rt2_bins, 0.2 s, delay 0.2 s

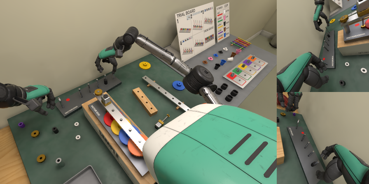R 721 -84 112, -1 2 -100, 78 63 1, 44, tips 15 17 124, 24 76 125, 7 76 125, -10 40 66, -22 39 60. L 654 212 113, 0 0 -100, -59 81 0, 14, tips 15 -26 124, 21 -56 126, 4 -56 126, -9 -33 67, -20 -34 61. Base. Camera 201 189 621, 48 -46 -75, -62 -78 8

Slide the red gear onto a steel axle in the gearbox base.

0 104 111 133 127 127 152 138 128 128 128 128 128 128 128 128 128 128 128 128 128 128 128 122 121 130 128 128 141 218 128 128 128 128 128 128 128 128 128 128 128 128 128 128 128 128 128 128
